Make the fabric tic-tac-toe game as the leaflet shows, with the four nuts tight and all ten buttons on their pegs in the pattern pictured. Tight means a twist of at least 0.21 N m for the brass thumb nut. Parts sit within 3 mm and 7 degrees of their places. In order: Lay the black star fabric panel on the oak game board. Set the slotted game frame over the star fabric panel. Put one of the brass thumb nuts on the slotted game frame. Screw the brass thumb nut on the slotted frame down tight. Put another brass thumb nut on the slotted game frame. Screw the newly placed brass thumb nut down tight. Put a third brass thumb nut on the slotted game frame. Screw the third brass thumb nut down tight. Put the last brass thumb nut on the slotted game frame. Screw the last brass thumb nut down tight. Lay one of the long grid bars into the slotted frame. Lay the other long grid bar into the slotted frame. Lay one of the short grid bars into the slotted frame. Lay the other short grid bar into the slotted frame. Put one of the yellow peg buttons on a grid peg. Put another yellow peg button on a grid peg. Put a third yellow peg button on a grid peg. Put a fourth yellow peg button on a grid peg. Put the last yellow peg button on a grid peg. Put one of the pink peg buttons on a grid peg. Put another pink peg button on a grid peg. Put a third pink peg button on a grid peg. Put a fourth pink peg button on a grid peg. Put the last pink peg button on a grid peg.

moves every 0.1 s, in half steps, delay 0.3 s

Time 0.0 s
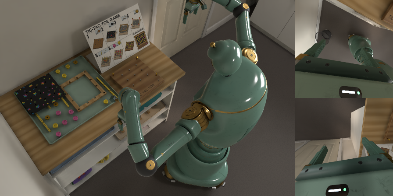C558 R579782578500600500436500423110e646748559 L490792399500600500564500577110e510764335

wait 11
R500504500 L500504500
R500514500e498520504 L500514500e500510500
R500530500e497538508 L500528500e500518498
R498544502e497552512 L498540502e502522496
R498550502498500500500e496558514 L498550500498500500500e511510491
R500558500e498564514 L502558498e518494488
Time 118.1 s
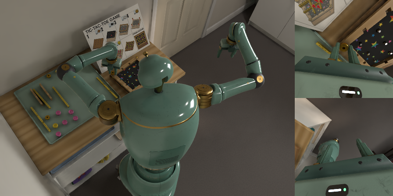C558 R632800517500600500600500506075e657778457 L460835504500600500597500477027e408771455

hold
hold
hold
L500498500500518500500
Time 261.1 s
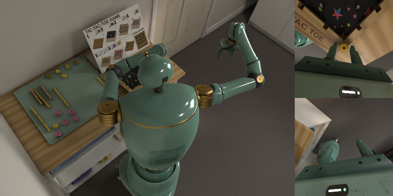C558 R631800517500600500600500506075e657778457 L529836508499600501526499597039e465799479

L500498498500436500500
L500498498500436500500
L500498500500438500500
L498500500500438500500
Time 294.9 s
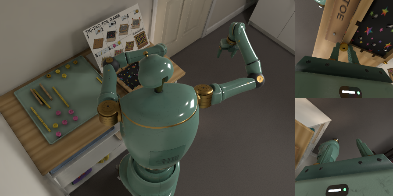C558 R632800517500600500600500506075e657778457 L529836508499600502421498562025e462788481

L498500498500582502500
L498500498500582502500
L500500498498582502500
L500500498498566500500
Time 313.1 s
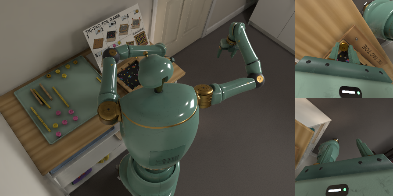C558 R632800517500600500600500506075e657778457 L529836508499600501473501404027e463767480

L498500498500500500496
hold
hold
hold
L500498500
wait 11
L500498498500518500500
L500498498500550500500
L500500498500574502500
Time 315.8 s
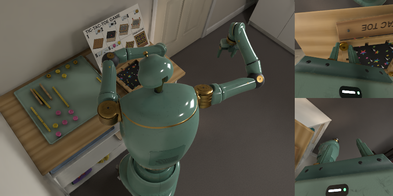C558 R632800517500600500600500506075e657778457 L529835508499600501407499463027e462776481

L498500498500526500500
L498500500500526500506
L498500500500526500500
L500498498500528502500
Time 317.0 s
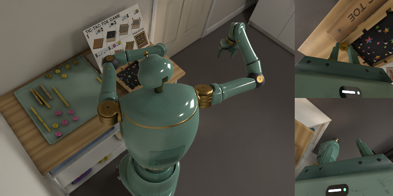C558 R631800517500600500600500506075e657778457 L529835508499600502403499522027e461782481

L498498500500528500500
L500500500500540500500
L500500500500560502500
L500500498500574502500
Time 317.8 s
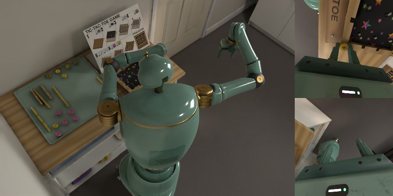C558 R632800517500600500600500506075e657778457 L529835508499600502436498577027e462788481

L500500500498550500500
L500500500500534500506
L498500500502528500500
L498500500502526500500
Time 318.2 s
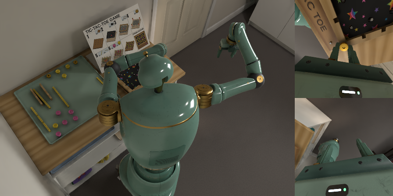C558 R632800517500600500600500506075e657778457 L529835508499600501485499599026e463793480

L500498500500528500500
L500498500500528502500
L500498500500528502500
L500498498500528500506
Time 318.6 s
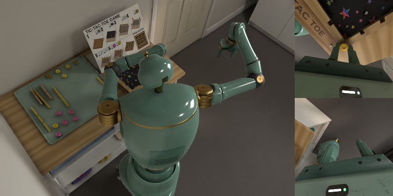C558 R631800517500600500600500506075e657778457 L529835508499600502505498600027e463795480

L500498498500522500500
L500498498500512500500
hold
hold
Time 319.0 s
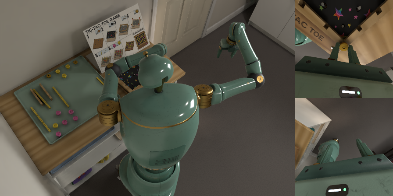C558 R631800517500600500600500506075e657778457 L529835508499600502525498597027e464797480

hold
hold
L500498498500500500514
L500498498500500500513
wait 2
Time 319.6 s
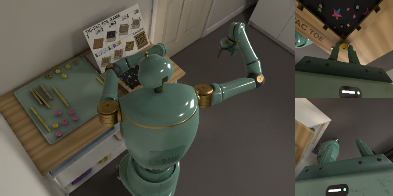C558 R631800517500600500600500506075e657778457 L529835508499600502528499596027e464797480

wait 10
L500500500500486500500
L500500500500462500500
L500498500500444498500
L498498498502436498500
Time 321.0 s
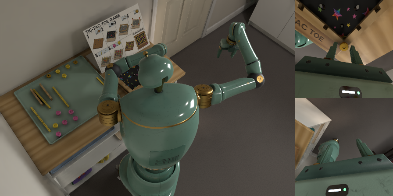C558 R631800517500600500600500506075e657778457 L529835508499600502527499596040e464797480

L498498498502436500500
L498498500500438500500
L500498500500438498500
L500500498500436498500
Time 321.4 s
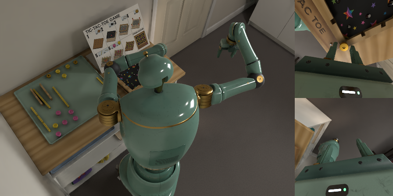C558 R631800517500600500600500506075e657778457 L529835508499600502486498599040e463794480

L500498498500436498500
L500498498500438498500
L500498500500438500500
L500500500500438500500
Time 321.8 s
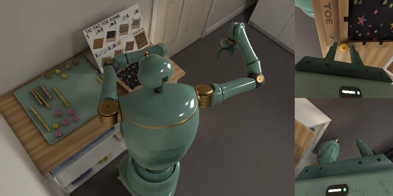C558 R631800517500600500600500506075e657778457 L529835508499600501443498582040e462789481

L500500498502438498500
L498498498502436498500
L498498498500436500500
L500498500500438500500
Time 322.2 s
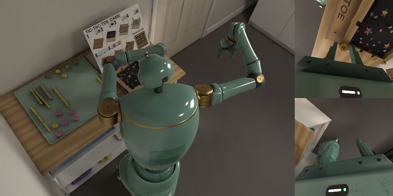C558 R632800517500600500600500506075e657778457 L529835508499600501413498548040e462784481

L502498500500438498500
L500498500500438498500
L498498498500436498500
L500500498500436500500
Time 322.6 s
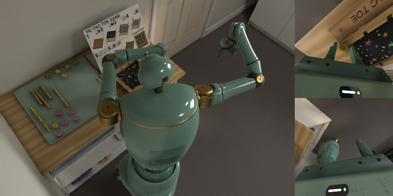C558 R632800517500600500600500506075e657778457 L529835508499600501400499504040e461780481

L500500498500438500500
L500498498502438500500
L500498498502438498500
L500498500500436498500
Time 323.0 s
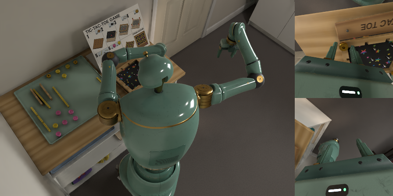C558 R631800517500600500600500506075e657778457 L529836508499600501409499458040e462775481

L498500500500436498500
L500498500500438500500
L500498498500438500500
L500498498500450500500
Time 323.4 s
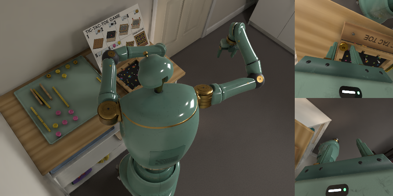C558 R631800517500600500600500506075e657778457 L529835508499600501438501422040e462771481

L500498498500476498500
hold
L498500500500500500500
hold
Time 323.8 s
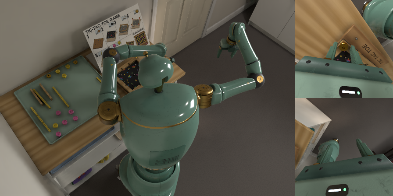C558 R632800517500600500600500506075e657778457 L529835508499600501472501404040e463767480

hold
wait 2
L500498498500500500496
hold
L500498500500500500496
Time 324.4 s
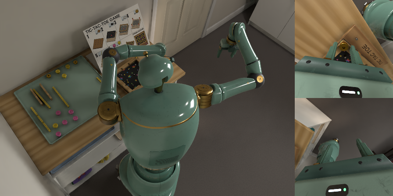C558 R631800517500600500600500506075e657778457 L529835508499600501473501404040e463767480

L500498500500500500496
L500500500500500500496
L500500498500500500496
L498500498500500500496
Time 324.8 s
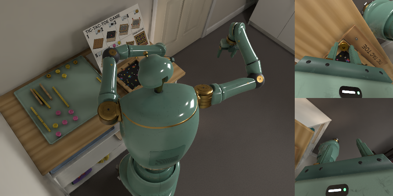C558 R631800517500600500600500506075e657778457 L529835508499600501473501404032e463766480

L498498498500500500496
hold
hold
L500498500
hold
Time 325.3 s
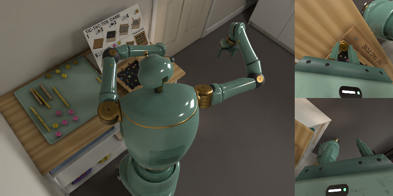C558 R631800517500600500600500506075e657778457 L529835508499600501473501404027e463767480

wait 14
L500498498502518500500
L500498498502550500500
L500500498500574500500
L498500498498582502500
L500500498500582502496
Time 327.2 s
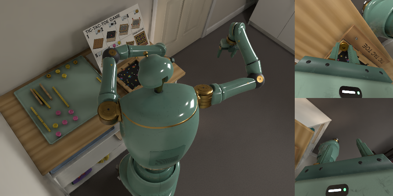C558 R632800517500600500600500506075e657778457 L529835508499600502464501407027e463767480

L500500498500582502500
L500500498500582502500
L500500498500582500506
L500500498500582500500
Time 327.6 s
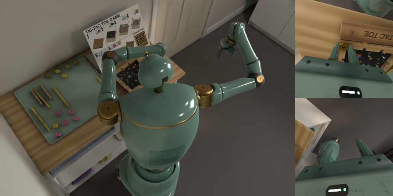C558 R632800517500600500600500506075e657778457 L529835508499600501418500442027e462773481

L500500498500582502500
L500500500500582502506
L500500500500582502506
L500500498500570502500
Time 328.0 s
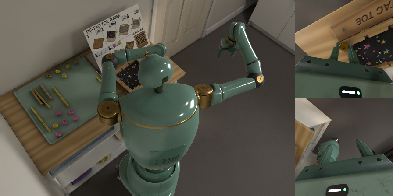C558 R631800517500600500600500506075e657778457 L529835508499600502400499499026e461779481

L498500498500548502500
L498500498500534500500
L500500500498528500500
L500500500498526500506
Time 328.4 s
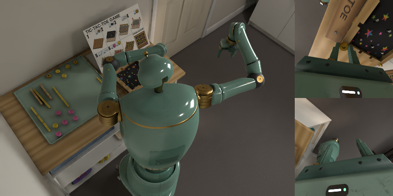C558 R632800517500600500600500506075e657778457 L529835508499600502413498550027e462785481

L500500500500526500500
L498498498502528500500
L498498498500528502500
L498498498500528502500
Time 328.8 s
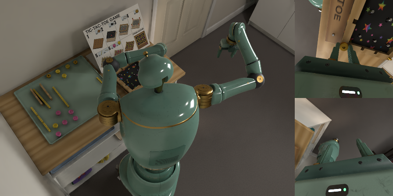C558 R632800517500600500600500506075e657778457 L529835508499600501425499566026e462787481

L500498500500528500500
L500498500500528500506
L500498500500528500500
L500498498500528500500
